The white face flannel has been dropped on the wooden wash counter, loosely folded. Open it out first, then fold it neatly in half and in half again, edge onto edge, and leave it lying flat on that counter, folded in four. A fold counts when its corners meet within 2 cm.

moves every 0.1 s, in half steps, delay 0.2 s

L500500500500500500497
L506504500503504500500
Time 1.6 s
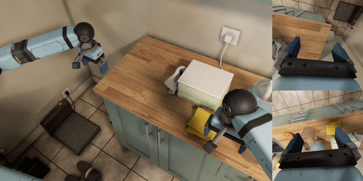C550 R550665333500600500418500557094e582632239 L438675431500600500418500557094e341643408

L515510498508512500491
L528516493511520500500
L538522492516526501495
L542524493520528499500
L544526494520530499494
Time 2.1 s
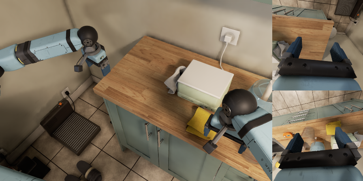C550 R550665333500600500418500557094e582632239 L445679429501599510429493570080e345644409

L545526493520532499500
L545526493520530499494
L545524493518530498500
L544524491518530498495e526498502
L544524491520530499500
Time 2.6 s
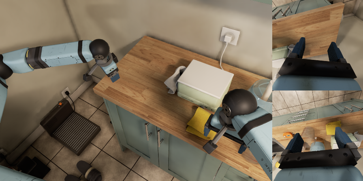C550 R550665333500600500418500557094e582632239 L456685428507596526449481584068e353646411

L545524493520530499494
L546524491520532499500
L544526491520532499494
L545524490520530499500
L546524491520530499494
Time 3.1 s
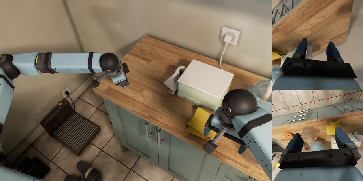C550 R550665333500600500418500557094e582633239 L468692425517590540475464590051e361647411

L546524491518530498500
L545524490518530498495
L545524490520530499500e528504499
L546524488520532499494
L548522490520532499500
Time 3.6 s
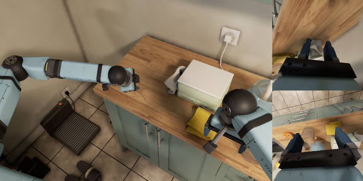C550 R550665333500600500418500557094e582633239 L482700423532580550503446584034e368650411

L545524490518530498494
L545526490518530498500
L546524488520530499495
L546524488520530499500
L545524487520530499497e527508498
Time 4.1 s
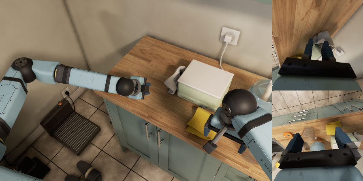C550 R550665333500600500418500557094e582633239 L494706420546572552524433571023e376653411

L538520492517526499500
L528514493513520498500
L517510494507512498500
L507504498
hold
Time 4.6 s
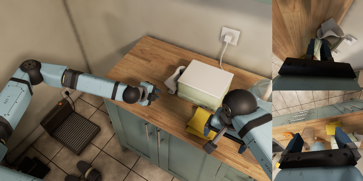C550 R550665333500600500418500557094e582632239 L503710417558564550537424554020e381656410

hold
L503504506503508500500
L506512511506516500500
L509518517508524497500
L512522519511530497500
L512522522513532495500
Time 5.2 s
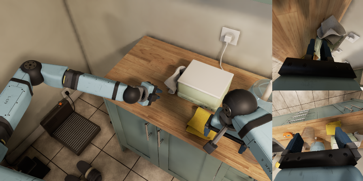C550 R550665333500600500418500557094e582632239 L505713419564562546542422546020e380657410

L513524521513532495500
L512524519511532497500
L513522518511532497500
L516520518508524497500
L519520515506516497500
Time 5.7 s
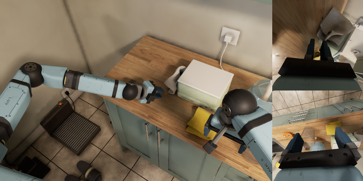C550 R550665333500600500418500557094e582632239 L509719425578555531550416523020e379659410

L526518513
L530516512
L526510508
L519504506
L516500506
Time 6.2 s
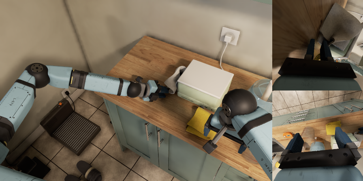C550 R550665333500600500418500557094e582632239 L515724429581553526550415517020e386660409

L519500506
L513498504
L504494501
L500492500
L501494501
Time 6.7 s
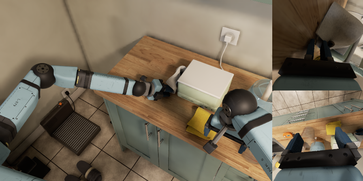C550 R550665333500600500418500557094e582632239 L519724430581553526550415517020e390658408

L507500504
L510504504501500501490
L507506501
L500506500
L497504500500500500497
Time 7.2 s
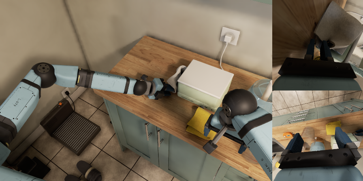C550 R550665333500600500418500557094e582632239 L520723430580553527551415517019e393658407

hold
L500500500500500500495
hold
L499502499
hold
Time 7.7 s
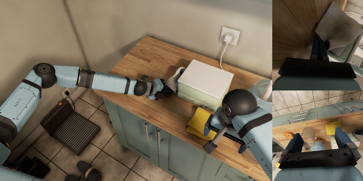C550 R550665333500600500418500557094e582632239 L520724430580553527551415516003e392658407

hold
hold
L496480502499498501500
Re500500500 L492456503497494503500e499448501
L487442505499492504500e497434500
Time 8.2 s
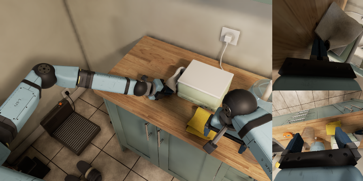C550 R550665333500600500418500557094e582632239 L520722430580554527551416517003e392657407

L489436503499490504500
L486434503497488506500
L483430501497488506500
L476424497496484504500
L473418494496480504500
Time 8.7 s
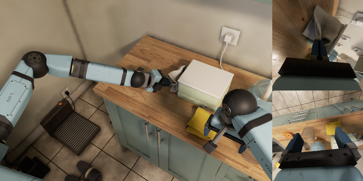C550 R550665333500600500418500557094e582632239 L516705431575558534552418524003e389639407

L471416493497480503500e477440492
L470418491497480503500e477438490
L469418493496478504500
L470416491496478504500
L470416491496480504500
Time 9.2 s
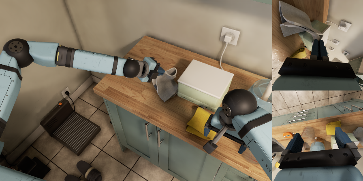C550 R550665333500600500418500557094e582632239 L507679429564561547549421538003e382623405

L470416491497480503500e482444481
L470416491497478503500
L470418491496478504500
L470418491496480504500
L470420491499480504500e486452476
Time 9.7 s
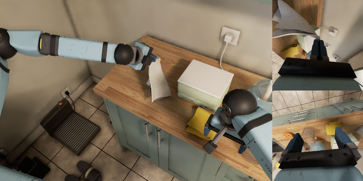C550 R550665333500600500418500557094e582632239 L498656426551565556543424549003e376609400

L474430492497482503500e489456476
L481446494497486503500
L489472498
L497492500
hold
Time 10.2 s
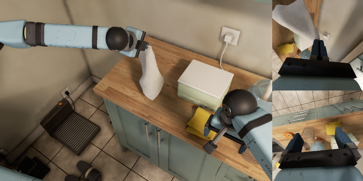C550 R550665333500600500418500557094e582632239 L493642425543567561538426555003e373600395

hold
hold
hold
hold
hold
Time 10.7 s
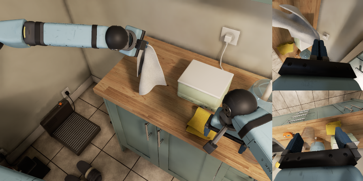C550 R550665333500600500418500557094e582632239 L493642425543567561538426555003e373600395

hold
hold
hold
hold
hold
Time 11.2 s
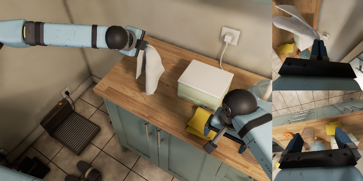C550 R550665333500600500418500557094e582632239 L493642425543567561538426555003e373600395

hold
hold
hold
hold
hold
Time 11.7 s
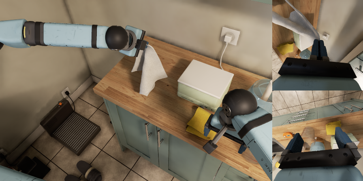C550 R550665333500600500418500557094e582632239 L493642425543567561538426555003e373600395

hold
hold
hold
hold
hold
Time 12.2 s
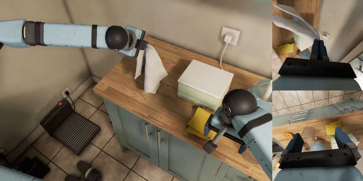C550 R550665333500600500418500557094e582632239 L493642425543567561538426555003e373600395

hold
hold
hold
hold
hold
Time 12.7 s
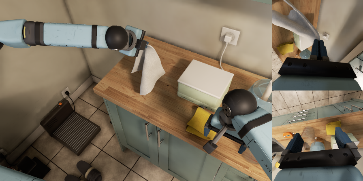C550 R550665333500600500418500557094e582632239 L493642425543567561538426555003e373600395

hold
hold
hold
hold
hold
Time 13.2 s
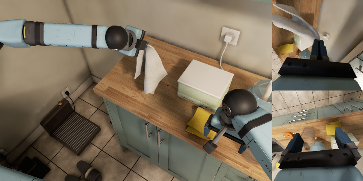C550 R550665333500600500418500557094e582632239 L493642425543567561538426555003e373600395

hold
hold
hold
hold
hold
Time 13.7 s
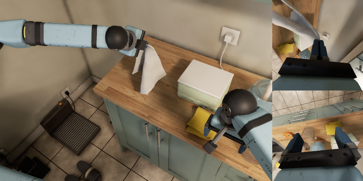C550 R550665333500600500418500557094e582632239 L493642425543567561538426555003e373600395

hold
hold
hold
hold
hold
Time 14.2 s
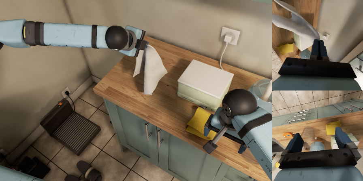C550 R550665333500600500418500557094e582632239 L493642425543567561538426555003e373600395

hold
hold
hold
hold
hold
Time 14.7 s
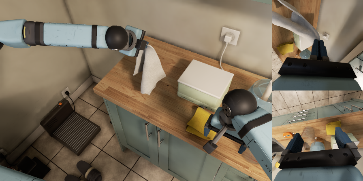C550 R550665333500600500418500557094e582632239 L493642425543567561538426555003e373600395

hold
hold
hold
hold
hold
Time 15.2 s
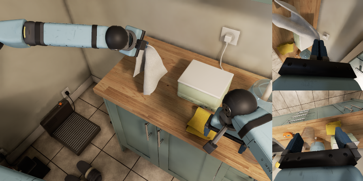C550 R550665333500600500418500557094e582632239 L493642425543567561538426555003e373600395

hold
hold
hold
hold
hold
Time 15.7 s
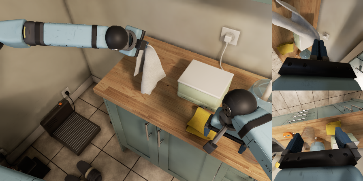C550 R550665333500600500418500557094e582632239 L493642425543567561538426555003e373600395

hold
hold
hold
hold
hold
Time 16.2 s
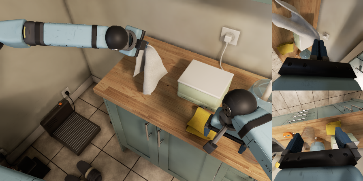C550 R550665333500600500418500557094e582632239 L493642425543567561538426555003e373600395

hold
hold
hold
hold
hold
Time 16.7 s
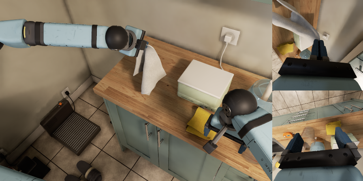C550 R550665333500600500418500557094e582632239 L493642425543567561538426555003e373600395

hold
hold
hold
hold
hold
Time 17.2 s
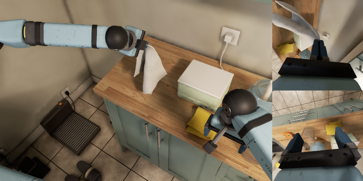C550 R550665333500600500418500557094e582632239 L493642425543567561538426555003e373600395

hold
hold
hold
hold
hold
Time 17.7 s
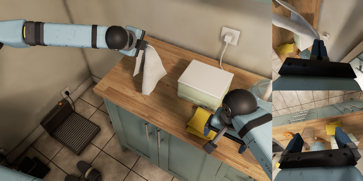C550 R550665333500600500418500557094e582632239 L493642425543567561538426555003e373600395

hold
hold
hold
hold
hold
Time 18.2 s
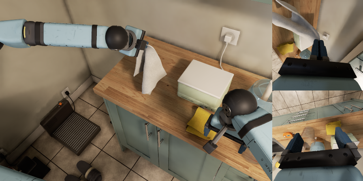C550 R550665333500600500418500557094e582632239 L493642425543567561538426555003e373600395

hold
hold
hold
hold
hold
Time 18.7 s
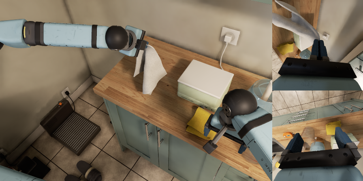C550 R550665333500600500418500557094e582632239 L493642425543567561538426555003e373600395

hold
hold
hold
R493502510499506504500 L499500501500504500500
R487504523499514510495 L497500506500510500500
R479506535498522514500 L496500510499516499500
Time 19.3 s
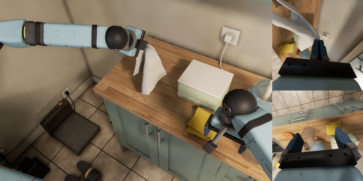C550 R550665333500600500418500558094e582633240 L493642425543567561539426555003e373600396

R475508542496526516493 L496500510499522499500
R471508546496528519500 L495498509500526500500
R469508548496530519496 L495498509500526500500
R472508548496530519500e490504540 L495500512500526500500e474516511
R472508548498528520497e490504537 L495500512500528500500
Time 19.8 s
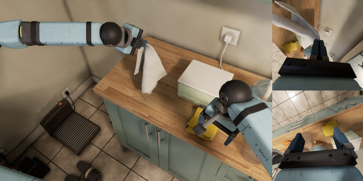C550 R543667344484599499434491575081e580634251 L492642427554567551548426546003e366605399

R472508548498528520500 L493498510500528500500
R472508548496528519497 L495498509500526500500
R472506548496530519500 L493500510500526500500
R472506548498530520496 L493500510500528500500
R472506548499528518500 L493500510500528500500
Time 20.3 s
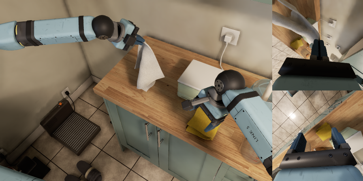C550 R535669359465594503463484592075e577637262 L490642430566567534559426531003e360611402

R471508549496528519497 L495498509501526499500e488526510
R473508549496530519500 L493498510501526499500e489524509
R472506551498530520497 L492500509500528500500
R473506549498528520500 L492498509500528500500
R473506549496528519496e488508524 L492500509500526500500
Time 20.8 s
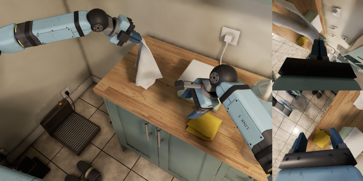C550 R528671371452587511490483598065e574641270 L488641432572567518565425516003e357620405

R473506549498530517500 L493500510500526500500
R471506549499530518497 L492498509500528500500
R473508549498530520500 L492498509500528500500
R473506549496528519496 L493500510500526500500
R475506550496528519500 L492500509500526500500
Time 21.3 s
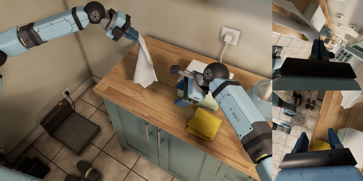C550 R519672386441577525524487596058e571645278 L486641435574567497567425498003e357629408

R473506549498530520497 L492498509501526499500e513514504
R476506549498530520500 L492498509503526500500
R476506546498528517500 L493498507501524501500
R482504537498522514500 L495500506500518500500
R485502527499516510500 L496500504500512500500
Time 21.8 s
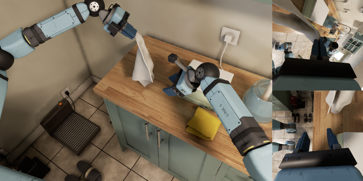C550 R513674399437567538549496587051e566649285 L484641438572567481564426482003e361633409

R493500513 L496500502500506500500
hold
R500500500 L500500500
hold
hold
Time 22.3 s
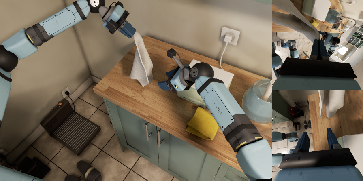C550 R511674404437564544557500582051e565650287 L483641438570567475563425478003e362634409

hold
hold
hold
hold
hold
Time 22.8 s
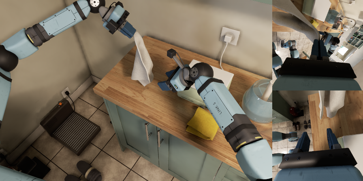C550 R511675404437564544557500582051e565650287 L483641438570567475563425478003e362634409

hold
hold
hold
hold
hold
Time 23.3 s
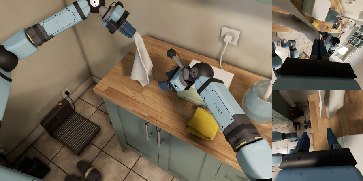C550 R511675404437564544557500582051e565650287 L483641438570567475563425478003e362634409

hold
hold
hold
hold
hold
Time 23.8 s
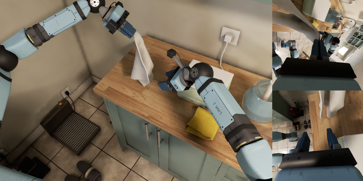C550 R511675404437564544557500582051e565650287 L483641438570567475563425478003e362634409

hold
hold
hold
hold
hold
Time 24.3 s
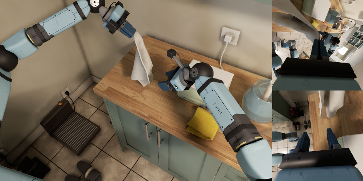C550 R511675404437564544557500582051e565650287 L483641438570567475563425478003e362634409

hold
hold
hold
hold
hold
hold
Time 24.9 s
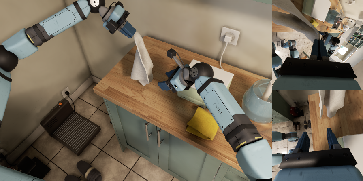C550 R511675404437564544557500582051e565650287 L483641438570567475563425478003e362634409

hold
hold
R488510513499506504497e495498506
R474520525497510509500
R464528535495512512500
